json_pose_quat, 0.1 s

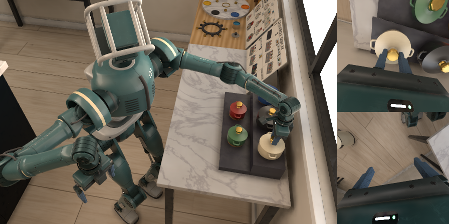R 274 -381 325, 0 0 -100, 0 100 0, 110. L 624 281 185, 0 0 -100, -50 87 0, 31. Base. Camera 737 -598 1216, -41 52 -75, 78 63 1
{"right": {"position": [0.274, -0.381, 0.325], "rotation": [0.000, 0.000, 1.000, 0.000], "gripper": 0.110}, "left": {"position": [0.624, 0.281, 0.185], "rotation": [0.000, 0.258, -0.966, 0.000], "gripper": 0.031}, "base": [0.000, 0.000, 0.000]}

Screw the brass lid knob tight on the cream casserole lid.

{"right": {"position": [0.275, -0.381, 0.325]}, "left": {"position": [0.625, 0.282, 0.181], "rotation": [0.000, 0.026, -1.000, 0.000], "gripper": 0.000}}
